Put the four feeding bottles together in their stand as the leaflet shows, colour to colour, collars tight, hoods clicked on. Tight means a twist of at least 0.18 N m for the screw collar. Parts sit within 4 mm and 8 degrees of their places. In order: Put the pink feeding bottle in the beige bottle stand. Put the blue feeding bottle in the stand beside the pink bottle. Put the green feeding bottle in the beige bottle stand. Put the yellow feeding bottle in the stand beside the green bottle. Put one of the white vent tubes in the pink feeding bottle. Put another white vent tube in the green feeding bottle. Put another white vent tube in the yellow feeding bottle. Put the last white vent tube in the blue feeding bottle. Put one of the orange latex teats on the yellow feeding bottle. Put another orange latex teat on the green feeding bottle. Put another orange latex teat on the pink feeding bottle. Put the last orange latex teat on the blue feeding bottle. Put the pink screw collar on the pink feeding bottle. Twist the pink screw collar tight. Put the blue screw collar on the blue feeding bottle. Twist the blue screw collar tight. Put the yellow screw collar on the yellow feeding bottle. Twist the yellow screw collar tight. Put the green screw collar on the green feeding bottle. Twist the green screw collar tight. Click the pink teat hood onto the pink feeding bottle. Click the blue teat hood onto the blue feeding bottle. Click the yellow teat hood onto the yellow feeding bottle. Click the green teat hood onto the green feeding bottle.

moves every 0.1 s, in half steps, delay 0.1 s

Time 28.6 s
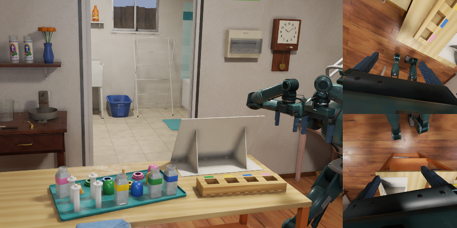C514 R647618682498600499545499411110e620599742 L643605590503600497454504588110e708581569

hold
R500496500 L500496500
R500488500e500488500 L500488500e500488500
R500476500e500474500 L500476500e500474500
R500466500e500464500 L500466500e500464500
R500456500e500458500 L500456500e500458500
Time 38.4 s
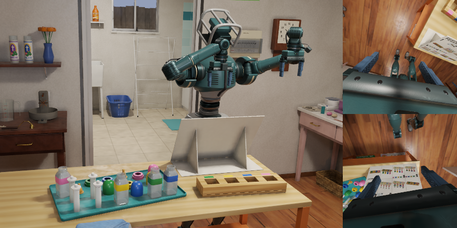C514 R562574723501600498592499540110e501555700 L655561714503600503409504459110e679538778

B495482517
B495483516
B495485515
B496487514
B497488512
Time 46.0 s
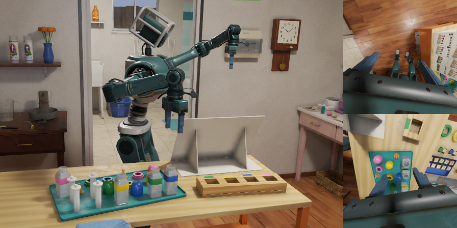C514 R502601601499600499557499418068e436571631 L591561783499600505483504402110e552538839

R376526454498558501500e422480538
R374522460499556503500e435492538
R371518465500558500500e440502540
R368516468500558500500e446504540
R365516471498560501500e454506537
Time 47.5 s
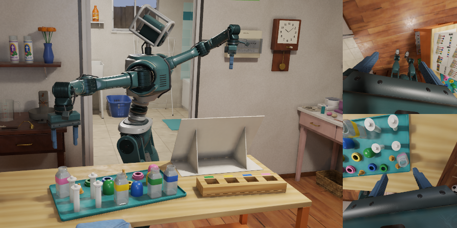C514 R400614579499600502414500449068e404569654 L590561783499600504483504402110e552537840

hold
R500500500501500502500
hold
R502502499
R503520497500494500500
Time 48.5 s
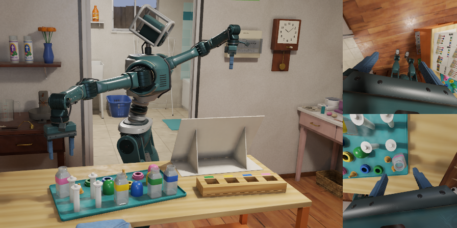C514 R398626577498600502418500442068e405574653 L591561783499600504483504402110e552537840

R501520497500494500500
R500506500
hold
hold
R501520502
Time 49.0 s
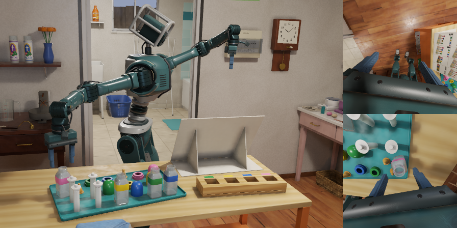C514 R398632577498600501422499438068e406577653 L591561783499600505483504402110e552537840

R501540502e503526503
R501556502
R500560500
R500548500
R500534500
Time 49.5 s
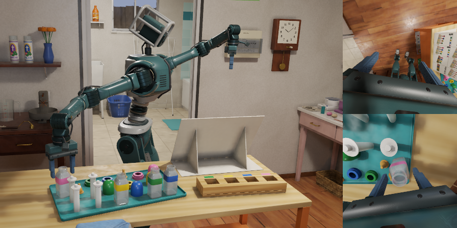C514 R398644577498600502422500438068e407583652 L591561783499600505483504402110e552538839

R500518500
hold
hold
R500498500500498500472
hold
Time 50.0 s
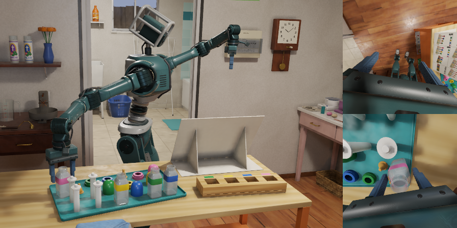C514 R398648577498600501422499438068e408585652 L591561783499600505483504402110e552537839

hold
hold
hold
hold
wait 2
R502474499
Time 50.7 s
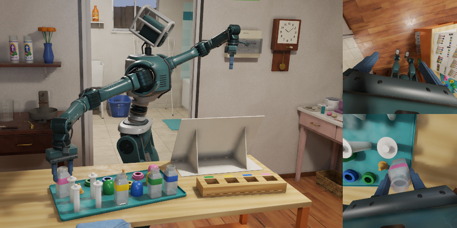C514 R398647577498600501422499437050e408585652 L591561783499600505483504402110e552537839

R502446499
R505414502500502500500e484466508
R511392502
R524380502500502500500
R539382503500502500500
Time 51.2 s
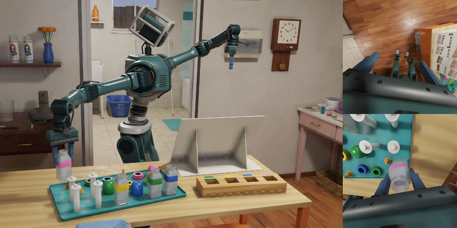C514 R400626577498600501421499438050e405577653 L590561783499600505483504402110e552537839

R565406505500504500500e499466496
R591436506502508499500e506488494
R615472506502512499500
R629498510500514500500e512496485
R634510513500516500500e517488481
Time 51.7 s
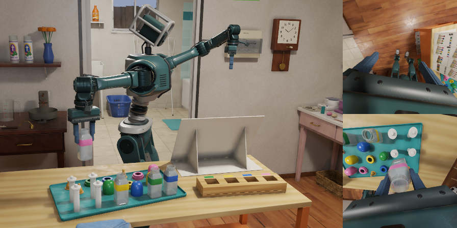C514 R424608579498600501417499444050e405569653 L591561783499600505483504402110e552537840

R634512513501518497500e526492472
R632512509501520497500e536500464
R630512508499520498500e544506463
R629510512500520500500e551504459
R626510515500520500500e554500460
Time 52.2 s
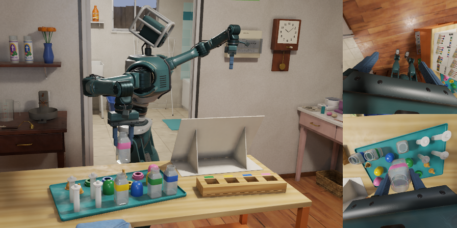C514 R460611581498600501408499460050e413568645 L591561783499600505483504402110e552538839

R627508513499522498500e564498459
R629508510499522498500e572498458
R629508510500522500500e581498459
R627508511500520500500
R629506510499520498500
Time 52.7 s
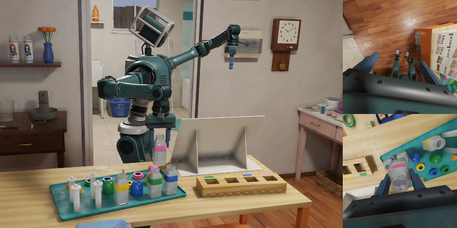C514 R495614584498600502402499479050e432568633 L591561783499600505483504402110e552538839

R626508509499520498500
R627510506500518500500
R629512506500516500500
R630522509498514501500e618498499
R625530511497514499500e618498510
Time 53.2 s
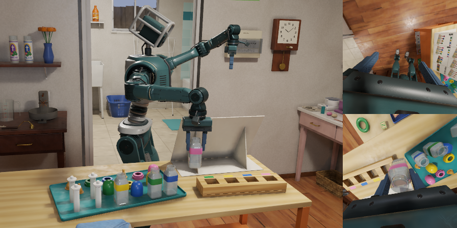C514 R530617585499600503400499497050e462567626 L591561783499600505483504402110e552538839

R607538509499510498500e608504517
R582544503499508498500
R553540500
R525536500
R508522497
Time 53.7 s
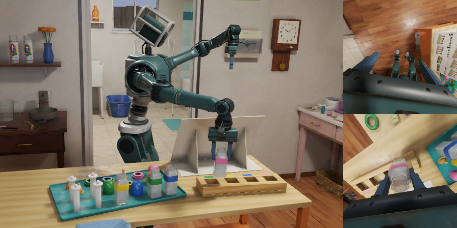C514 R553628587499600502400499504050e489569631 L591561783499600505483504402110e552537839

hold
hold
hold
B503500505
B513499519
B525499536
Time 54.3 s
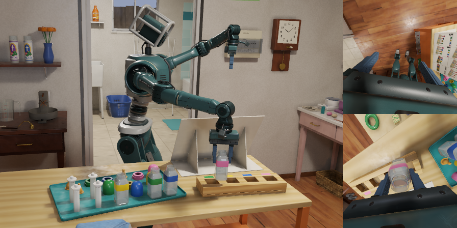C514 R555629587500600502400500504050e491571632 L591561784499600505483504402110e552537840

R507502502499500503500 B535499550
B539499555
B536499552
B527499540
B515499523
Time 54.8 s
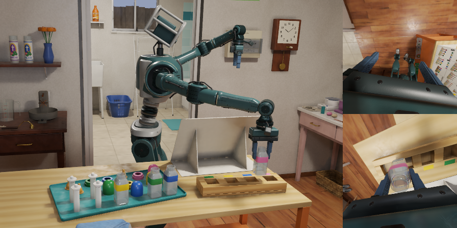C514 R602630604499600502401499486050e532570636 L603562804498600504501504400110e554537852

hold
hold
hold
hold
hold
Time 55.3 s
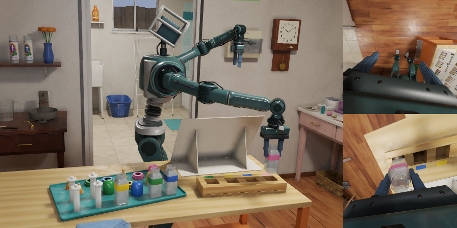C514 R611629608499600502402499482050e540570638 L604561808498600504505504400110e554537854

hold
hold
R500526500500502500500
R500550500500504500500
R502550499
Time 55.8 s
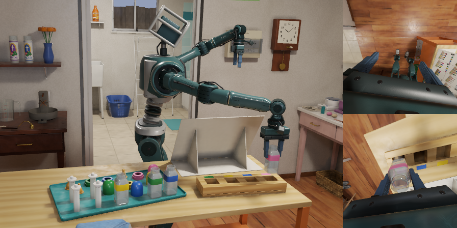C514 R612631608499600502401499483050e541571638 L604561808498600504505504400110e554537854

R502536499
R500532500
R500534500
R502532499
R500524500
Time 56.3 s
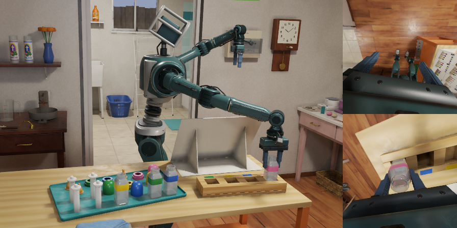C514 R612643608499600502401499484050e543576640 L604561808498600504505504400110e554537854

R500510500
R500504500
hold
hold
R500504500500500500519
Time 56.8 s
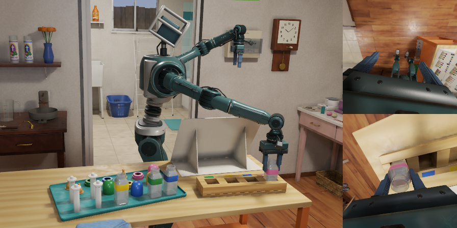C514 R612646608499600502401499484050e544577641 L604561808498600504505504400110e554537854

hold
hold
hold
hold
hold
R500486500
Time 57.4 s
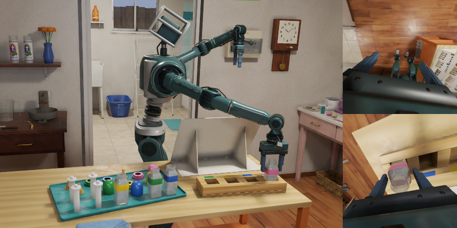C514 R612646608499600502401499484069e544578641 L604561808498600504505504400110e554537854

R502462499
R500440500
R494424500
R473426495502506499500
R439440490502514499500
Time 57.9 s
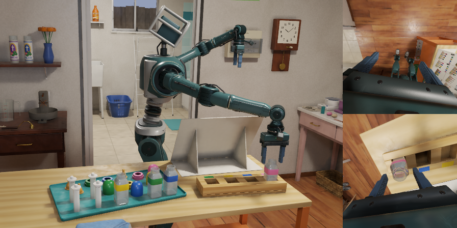C514 R612634608499600501401499484069e541572638 L604561808498600504505504400110e554537854

R404460481500524500500
R379478477500534500500
R369492476503542501500
R371498475503546501500
R372500473503550501500
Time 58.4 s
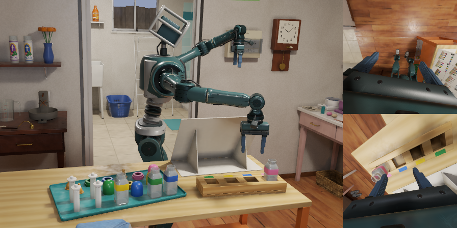C514 R584624603500600502400500510069e511568626 L604561808498600504505504400110e554537854

R372502473501552502500e385492498
R370506473501554502500e387496510
R373508477502554499500e390494517
R371508475502554499500e395494526
R371506475501550502500e405492531
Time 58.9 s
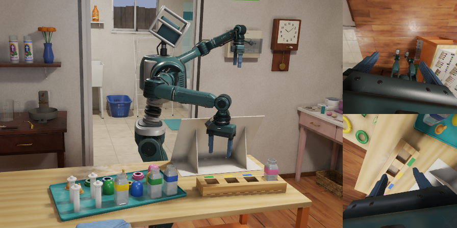C514 R548625596501600502417500556069e478565628 L604561808498600504505504400110e554537854

R372506475501548502500e413494537
R378506477500544500500e419494541
R385510479501536502500e428498542
R400516482501526502500e445500536
R423524485500518500500
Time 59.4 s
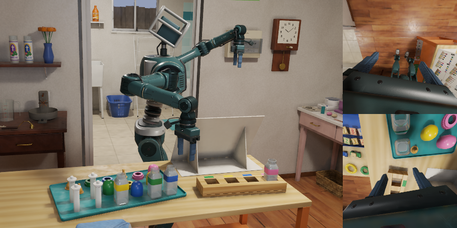C514 R512627590502600501449500586069e455564638 L604561808498600504505504400110e554538854

R449526488500512500500
R475518494
R491510499
hold
hold
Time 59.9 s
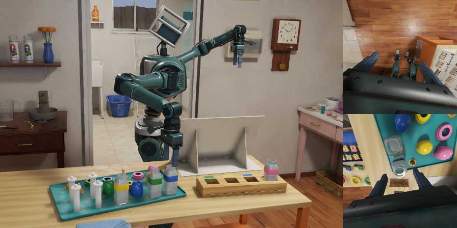C514 R499632588502600501458500591069e449565642 L604561808498600504505504400110e554538854

hold
R502518499
R504538501
R503554501
R501560502e508524493 Le502500499
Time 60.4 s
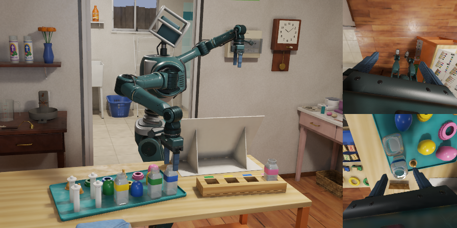C514 R500638588502600501457500590069e450565642 L604561808498600504505504400110e554537854

R500550500e507524495
R502534499
R502518499
hold
hold
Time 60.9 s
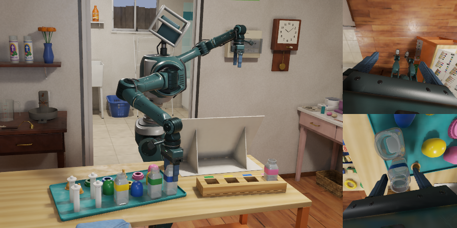C514 R500648588502600501457500590069e452570640 L604561808498600504505504400110e554537855

R498498501500500500472
hold
R500500500
hold
hold
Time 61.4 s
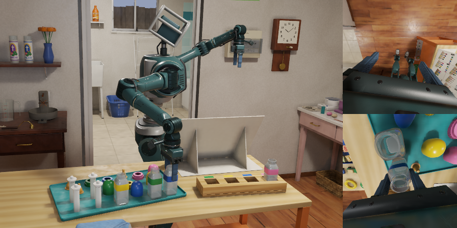C514 R500648588502600501457500590050e451570640 L604561808498600504505504400110e554537855

hold
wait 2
R502478499
R502450499
R499418498e488476508 Le499500498
R499396498e490474508
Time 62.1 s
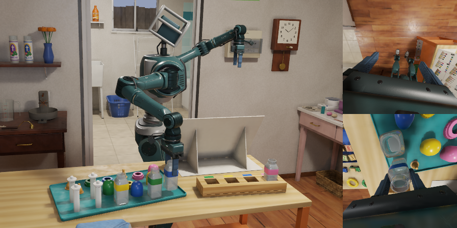C514 R500640588502600501457500591050e451567641 L604561808498600504505504400110e554537854

R499396498e494470506
R502414499e499472503
R523438505501494502500e509484495
R550462510500486500500
R584488517500472500500
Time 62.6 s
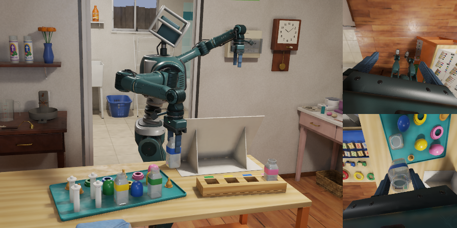C514 R504617588502600501454500589050e450561642 L604561808498600504505504400110e554537854

R610500523500460500500
R623510525500448500500e574510457
R626514526502440499500e583518458
R624518527500436500500e591514462
R623522525499434498500e594512467
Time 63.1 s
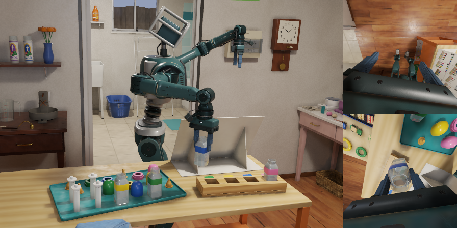C514 R536618594501600503420499560050e467562632 L604561808498600504505504400110e554538854

R626526526499434498500e603514474
R628526527499436498500e609514483
R624530527500440500500
R619528526500446500500
R603528521499460498500
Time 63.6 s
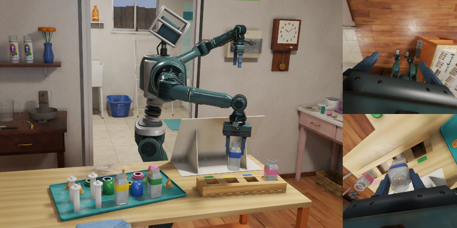C514 R572626601499600503400499503050e497566625 L604561808498600504505504400110e554538854

R584532515497472499500
R558534507497482499500
R533530503499492498500
R513518500
hold
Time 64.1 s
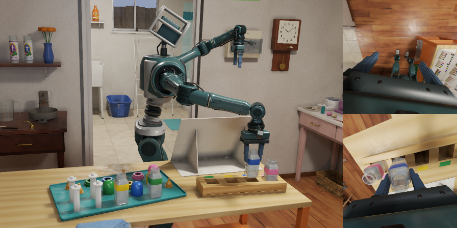C514 R590634605499600502402499483050e517570628 L605561808498600504505504400110e554537854

R500500500500500500500
hold
hold
R500504500
R500512500
R500522500500498500500
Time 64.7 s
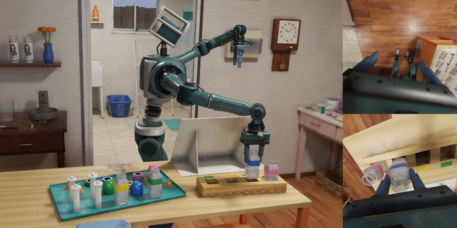C514 R590635604499600502401500483050e517571628 L604561808498600504505504400110e554537854

R500528500
R500534500
R499536498
R501530497
R502524499
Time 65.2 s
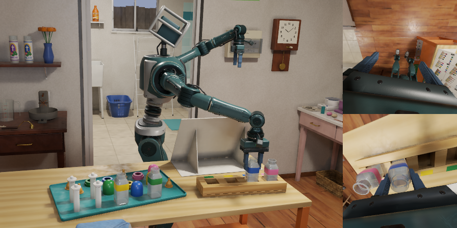C514 R590644604499600502402500482050e519572628 L604561808498600504505504400110e554537854

hold
R500504500
R500502500
hold
R500502500500500500519
hold
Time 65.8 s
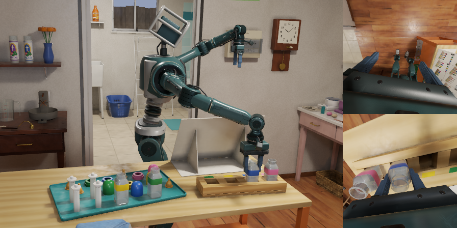C514 R590646604499600502402500482050e520573629 L604561808498600504505504400110e554537854

hold
hold
R500494500
R501472502
R498446501
